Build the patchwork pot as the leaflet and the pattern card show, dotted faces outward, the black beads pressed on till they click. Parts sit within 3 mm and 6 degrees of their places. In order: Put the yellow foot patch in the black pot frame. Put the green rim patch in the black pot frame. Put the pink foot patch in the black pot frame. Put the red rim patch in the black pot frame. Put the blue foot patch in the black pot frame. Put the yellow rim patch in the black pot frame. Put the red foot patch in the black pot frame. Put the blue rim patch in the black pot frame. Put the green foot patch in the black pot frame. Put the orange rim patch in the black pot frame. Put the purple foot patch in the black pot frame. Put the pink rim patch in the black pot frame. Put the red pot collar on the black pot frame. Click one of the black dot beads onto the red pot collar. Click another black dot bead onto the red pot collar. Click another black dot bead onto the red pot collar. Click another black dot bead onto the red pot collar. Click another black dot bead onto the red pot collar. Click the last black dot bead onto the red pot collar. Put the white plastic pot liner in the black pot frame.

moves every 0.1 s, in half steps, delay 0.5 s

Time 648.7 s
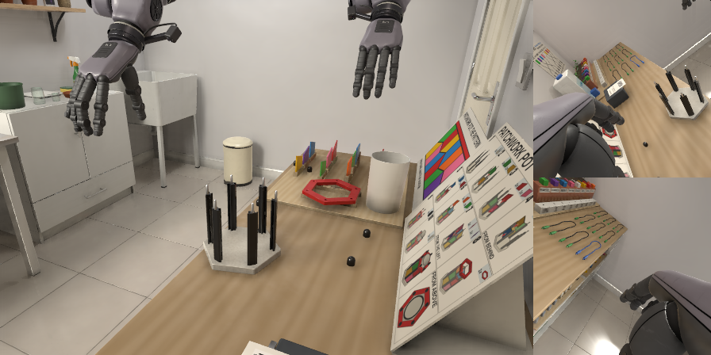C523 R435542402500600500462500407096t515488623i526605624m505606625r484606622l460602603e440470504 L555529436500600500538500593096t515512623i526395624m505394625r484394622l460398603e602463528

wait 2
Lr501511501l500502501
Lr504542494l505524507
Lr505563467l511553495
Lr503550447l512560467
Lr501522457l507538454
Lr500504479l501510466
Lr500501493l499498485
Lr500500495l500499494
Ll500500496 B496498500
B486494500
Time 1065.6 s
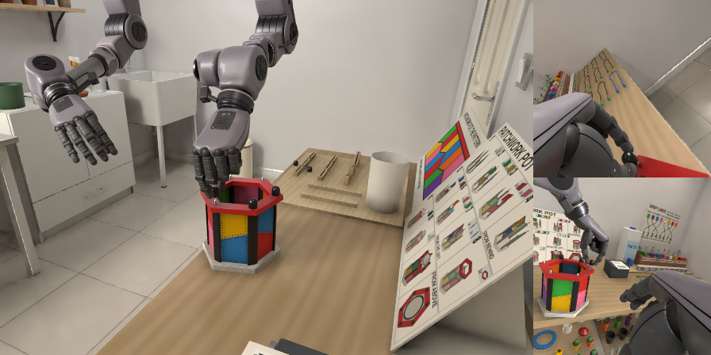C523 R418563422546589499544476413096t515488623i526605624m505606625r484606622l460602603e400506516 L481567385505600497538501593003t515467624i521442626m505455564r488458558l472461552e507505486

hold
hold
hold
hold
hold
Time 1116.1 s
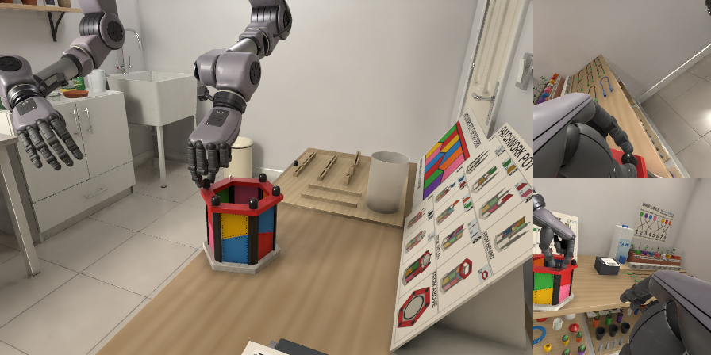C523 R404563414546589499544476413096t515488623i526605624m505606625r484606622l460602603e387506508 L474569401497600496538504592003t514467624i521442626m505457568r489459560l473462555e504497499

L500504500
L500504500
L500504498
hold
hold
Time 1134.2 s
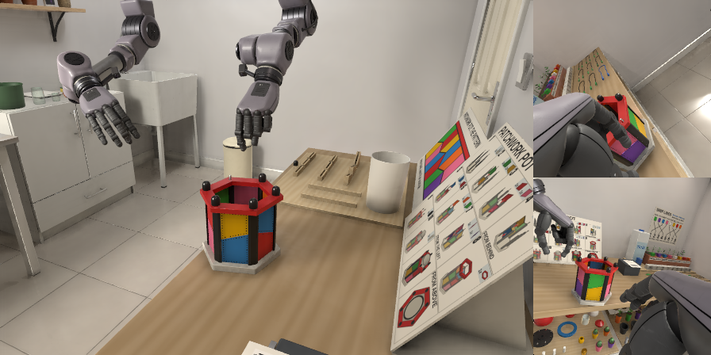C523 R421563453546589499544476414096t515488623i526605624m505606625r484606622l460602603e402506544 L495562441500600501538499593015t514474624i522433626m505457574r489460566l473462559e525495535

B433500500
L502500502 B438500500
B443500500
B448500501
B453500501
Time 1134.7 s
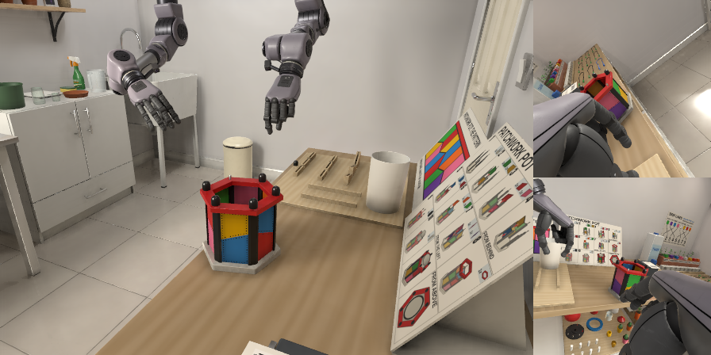C523 R435563489546589499544476414096t515488623i526605624m505606625r484606622l460602603e416506579 L510562477500600501537499593015t514474624i522433626m505457574r489460566l473462559e539495571

B459500500
B467500500
B475500500
B483500500
B491500500
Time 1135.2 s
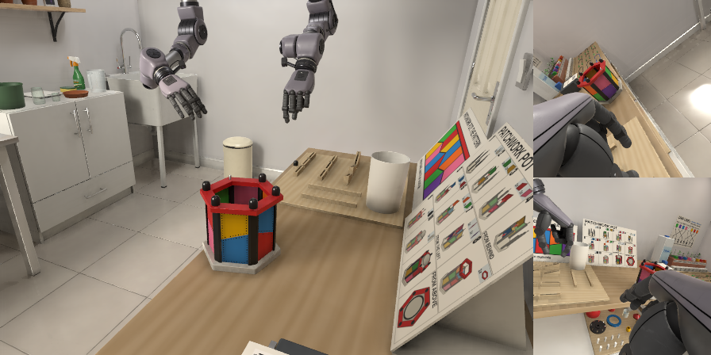C523 R449563521547589499544476414096t515488623i526605624m505606625r484606622l460602603e430506615 L523562509500600501537499593015t514474624i522433626m505457574r489460566l473462559e554495607

hold
hold
hold
hold
hold
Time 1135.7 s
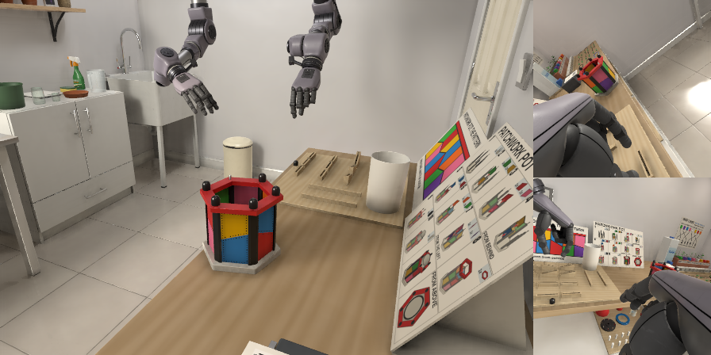C523 R453563533546589499544476414096t515488623i526605624m505606625r484606622l460602603e435506626 L528562521500600501537499593015t514474624i522433626m505457574r489460566l473462559e558495617

L500508500
L500518500
L500528500
L500536498
L502544498
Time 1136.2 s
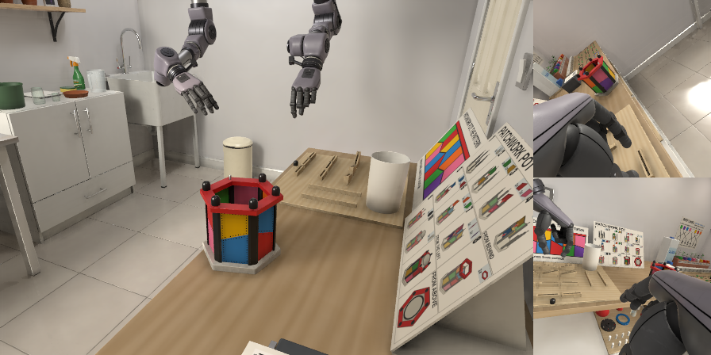C523 R453563533546589499544476414096t515488623i526605624m505606625r484606622l460602603e435506626 L528562521500600501537499593015t514474624i522433626m505457574r489460566l473462559e559495618

L502548498
L502548500
L500548498
L500548498
L500546498
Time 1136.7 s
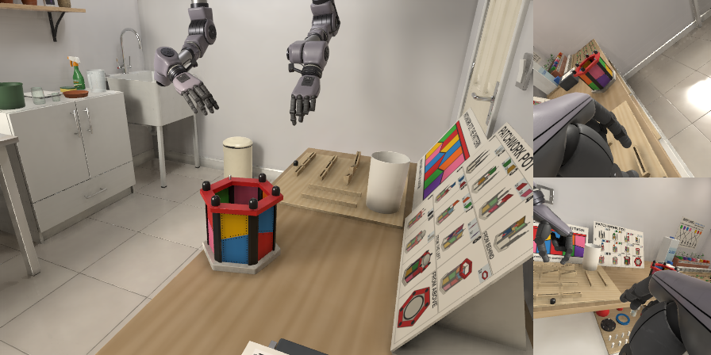C523 R453563533546589499544476414096t515488623i526605624m505606625r484606622l460602603e435506626 L528569520500600501537499593015t514474624i522433626m505457574r489460566l473462559e557496617

L500544498498502500500
L500540500
L500530500
L500522500
L500512500
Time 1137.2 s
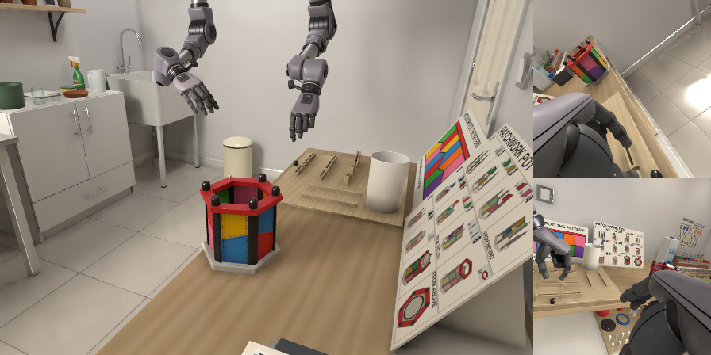C523 R453563533546589499544476414096t515488623i526605624m505606625r484606622l460602603e435506626 L528584520500600501537499593015t514474624i522433626m505457574r489460566l473462559e553499612

hold
hold
L500500500
L500504500
L500510500
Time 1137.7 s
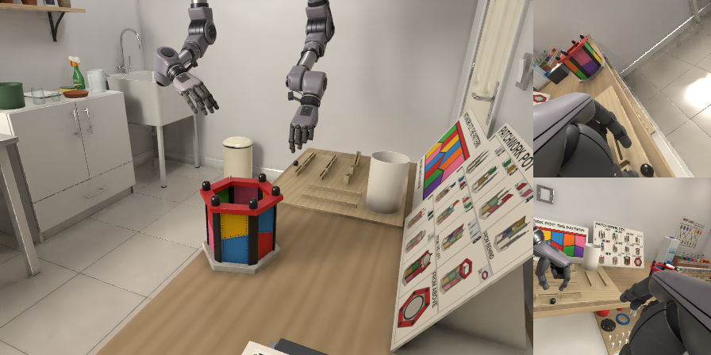C523 R453563533546589499544476414096t515488623i526605624m505606625r484606622l460602603e435506626 L528591520500600500538500592015t514474624i522433626m505457574r489460566l473462559e551501609

L500510498
L500510498
L500510500
L500512500
L500512500
L500510498
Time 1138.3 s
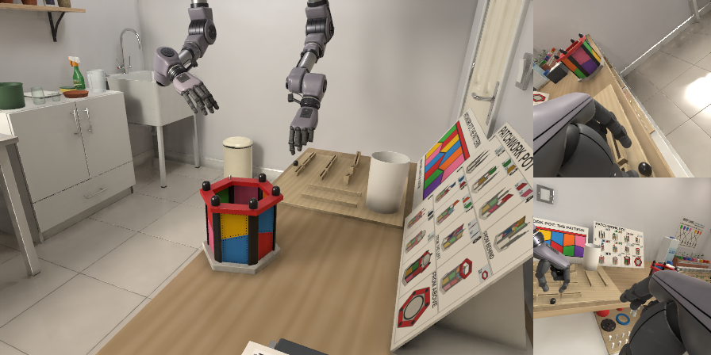C523 R453563533546589499544476414096t515488623i526605624m505606625r484606622l460602603e435506626 L528593520500600500538500592015t514474624i522433626m505457574r489460566l473462559e550501609

L500510498500498498500
L502510500
L500508500
L502508500
L500508500
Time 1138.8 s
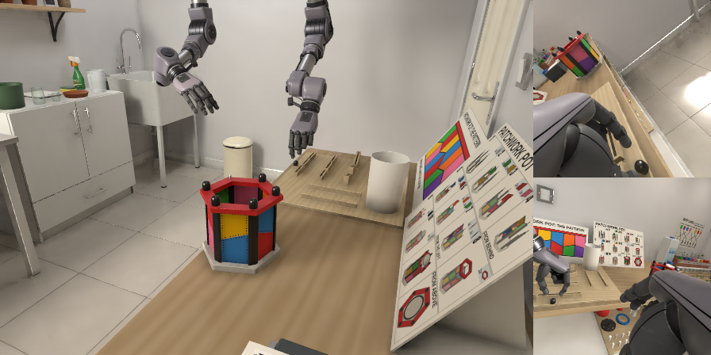C523 R453563533546589499544476414096t515488623i526605624m505606625r484606622l460602603e435506626 L528596519500600500538500592015t514474624i522433626m505457574r489460566l473462559e549502607

L500508500
L500508500
L500508500
L500508498
L500510498
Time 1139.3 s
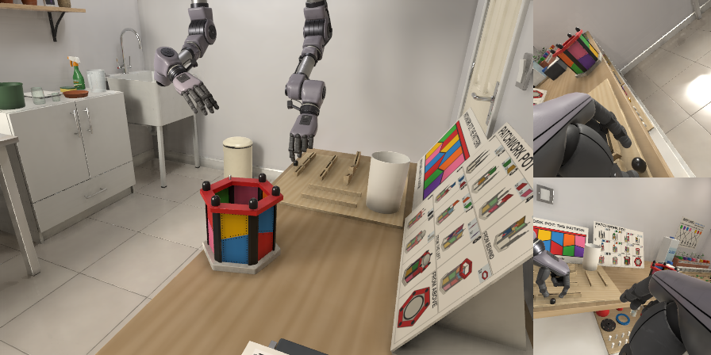C523 R453563533546589499544476414096t515488623i526605624m505606625r484606622l460602603e435506626 L528598519501600500537500593015t514474624i522433626m505457574r489460566l473462559e548503605

L500510500
L500508502
L500506502
L500504500
L500504500
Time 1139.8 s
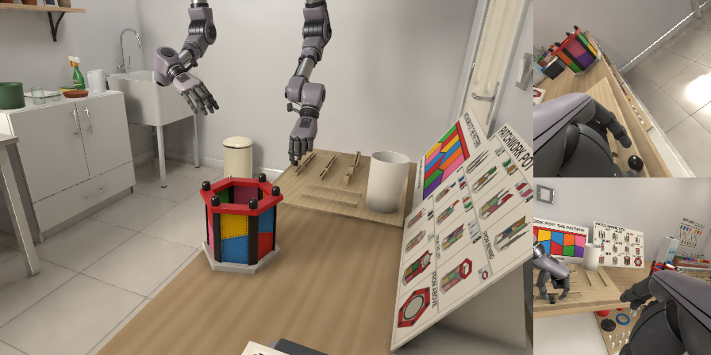C523 R453563533546589499544476414096t515488623i526605624m505606625r484606622l460602603e435506626 L528601519501600500537500593015t514474624i522433626m505457574r489460566l473462559e547503604

hold
L500502500
hold
hold
hold
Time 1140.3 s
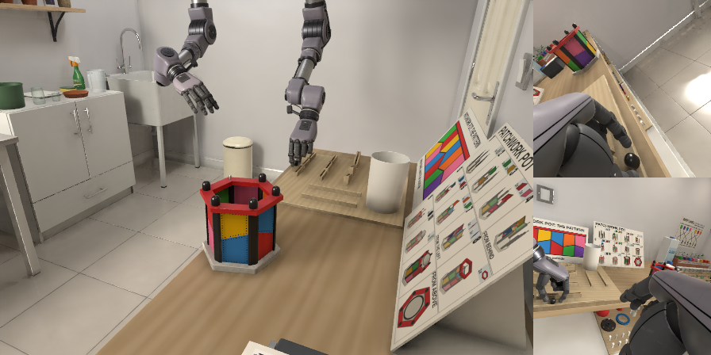C523 R453563533546589499544476414096t515488623i526605624m505606625r484606622l460602603e435506626 L528602519501600500537500593015t514474624i522433626m505457574r489460566l473462559e546503603

Lt501497500i500504500
Lt501495500i500506500
Li499506500
Lt500496500i499506500
Lt500496500i500506500
Li500507499
Lt500499500i500504499
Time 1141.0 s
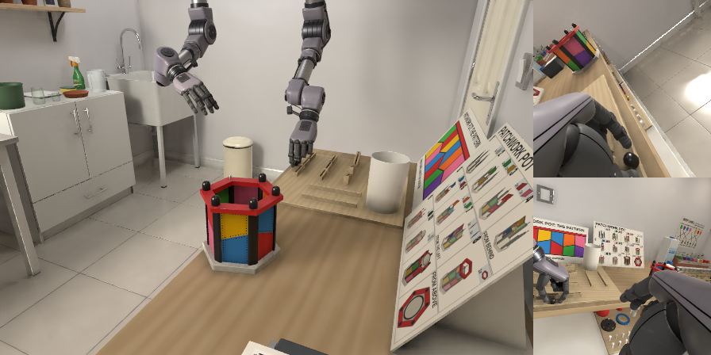C523 R453563533546589499544476414096t515488623i526605624m505606625r484606622l460602603e435506626 L528603519501600500537500593012t515473624i522435626m505457574r489460566l473462559e546503603

Lt501495498i500507497m500500499r500500499l500500499
Lt501492498i499508497m500500497r500500497l500500497
Lt501491497
Lt501490498m500500497r500500497
Lt502491498i499508497m500500497r500500497l500500498
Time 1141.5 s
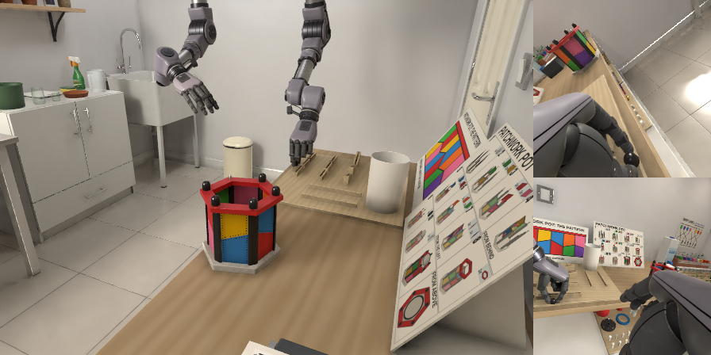C523 R453563533546589499544476414096t515488623i526605624m505606625r484606622l460602603e435506626 L528603519501600500537500593005t515469625i521442626m505457574r489460566l473462559e546503603

Lm500500497l500500498
Lm500500497r500500497l500500498
Lm500500497r500499497l500499498
hold
Lm500500497r500499498l500499498
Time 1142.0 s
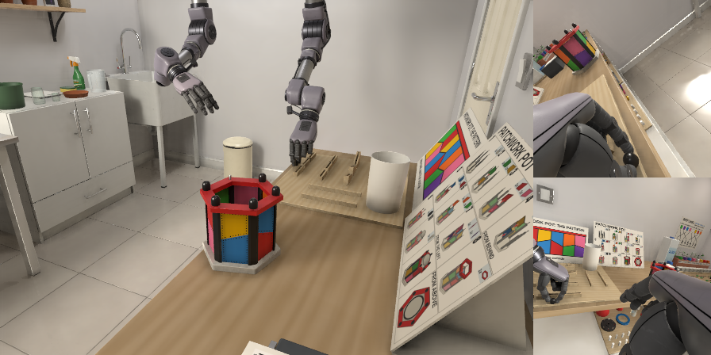C523 R453563533546589499544476414096t515488623i526605624m505606625r484606622l460602603e435506626 L528603519501600500537500593003t514468624i521443626m505456570r489460562l473462556e546503603

L500496500
L500492500
L500488500m500499499r500499499l500499499
L500484500
L500478500
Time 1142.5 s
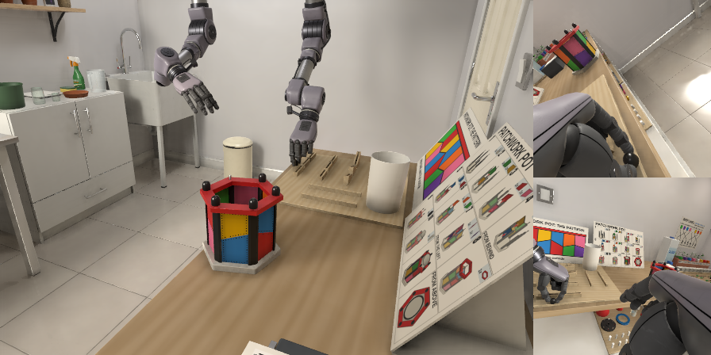C523 R453563533546589499544476414096t515488623i526605624m505606625r484606622l460602603e435506626 L528603519501600500537500593003t514468624i521443626m505456566r488459558l473461553e546503603

L500474500
L500474500
L500478500
L500480500
L498480500
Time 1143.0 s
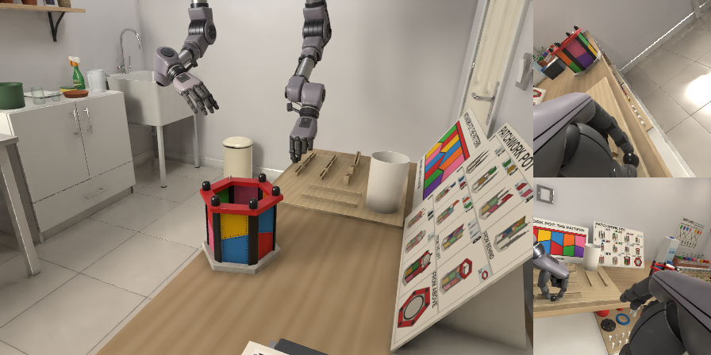C523 R453563533547589499544476414096t515488623i526605624m505606625r484606622l460602603e435506626 L528599519501600500537500593004t514468624i521443626m505455564r488458556l472460551e547503605

L498474500
L500464500
L502456502
L500452500t503492498
L500450500
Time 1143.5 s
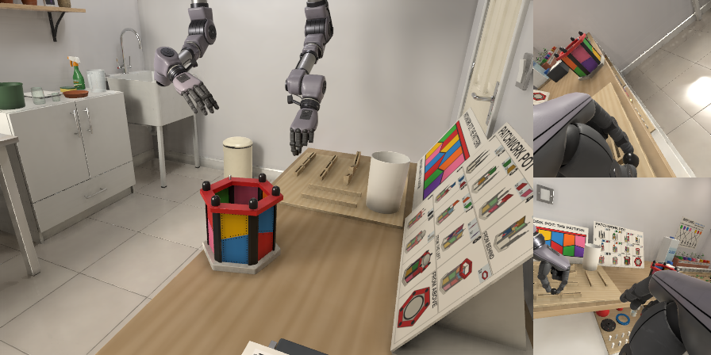C523 R453563533547589499544476414096t515488623i526605624m505606625r484606622l460602603e435506626 L528593519501600500537500593004t514468624i521443626m505455563r488458556l472460551e549502608

L500450498
L500450498502502500500
L500448498
L500448498
L500452500
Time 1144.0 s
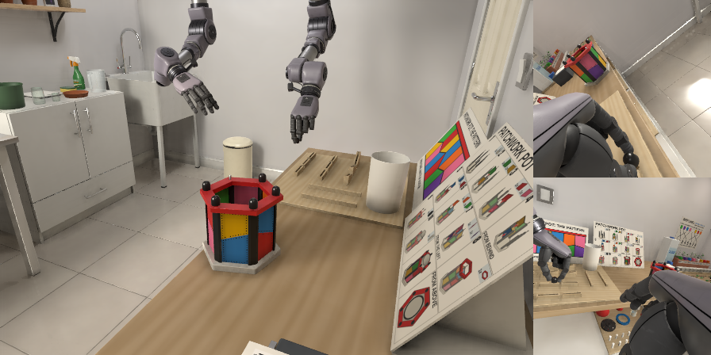C523 R453563533547589499544476414096t515488623i526605624m505606625r484606622l460602603e435506626 L528580519501600500537500593004t515468624i521443626m505455563r488458556l472460551e553499613

L500462502
L500476504
L498486502
hold
hold
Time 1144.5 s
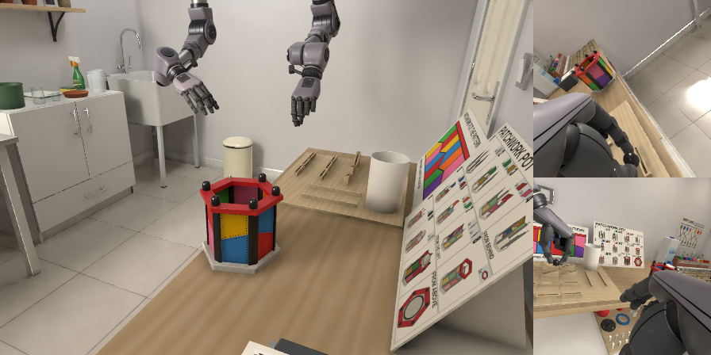C523 R453563533547588499544476414096t515488623i526605624m505606625r484606622l460602603e435506626 L528567519501600501538499592004t515468624i521443626m505455563r488458556l472460551e557497616

hold
B503500500
B509500500
B517500500
B526500500
B535500499
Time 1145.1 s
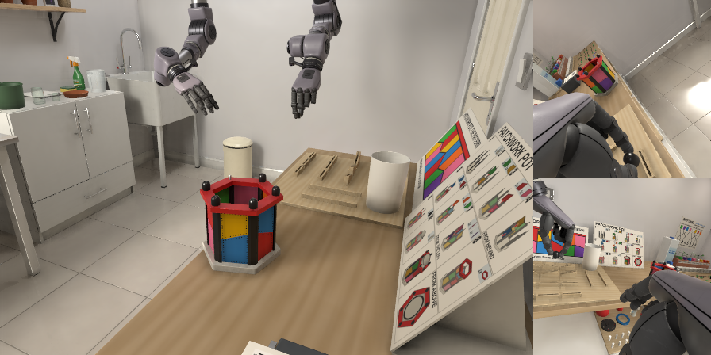C523 R453563533546589499544476414096t515488623i526605624m505606625r484606622l460602603e435506626 L528563520501600501538499592004t515468624i521443626m505455563r488458556l472460551e558496617

B543500499
B551500499
B555500500
B561500500
B564500499
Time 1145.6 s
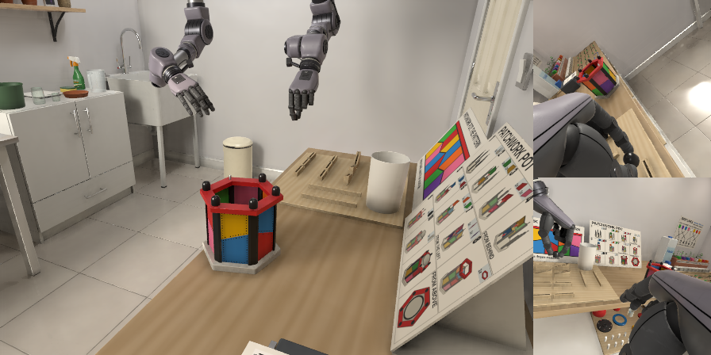C523 R449563523546589499544476414096t515488623i526605624m505606625r484606622l460602603e431506616 L524563510501600501538499592004t515468624i521443626m505455563r488458556l472460551e554496607

B567500499
B567500499
B569500499
B567500499
B565500500
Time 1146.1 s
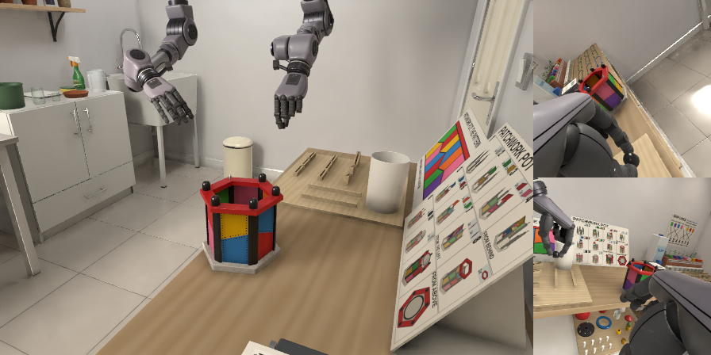C523 R439563497547589499544476414096t515488623i526605624m505606625r484606622l460602603e422506594 L513563484501600501538499592004t515468624i521443626m505455563r488458556l472460551e545496584

B563500500
B558500499
B553500499
B545500499
B538499500
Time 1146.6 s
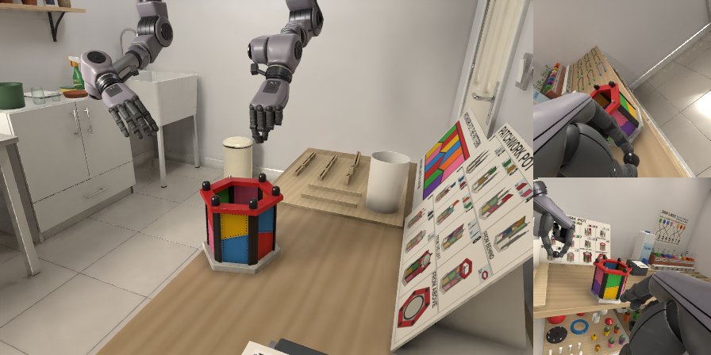C523 R424563462546589499544476413096t515488623i526605624m505606625r484606622l460602603e408506560 L498563449501600501539499592004t515468624i521443626m505455563r488458556l472460551e531496549

B531499500
B522500500
B512501500
hold
hold
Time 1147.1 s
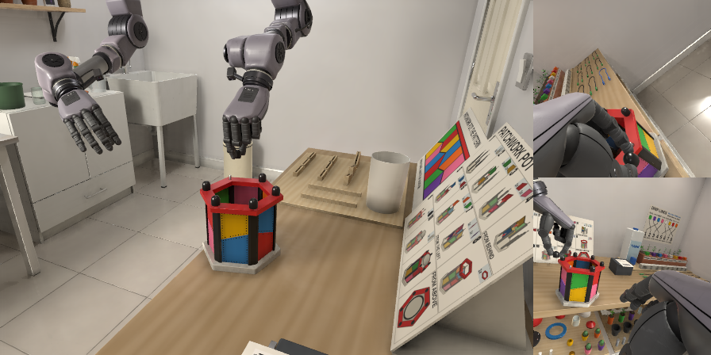C523 R412563434547589499544476413096t515488623i526605624m505606625r484606622l460602603e395506528 L486563420501600501539499592004t515468624i521443626m505455563r488458556l472460551e518496517

hold
hold
hold
hold
L500500500500494500500
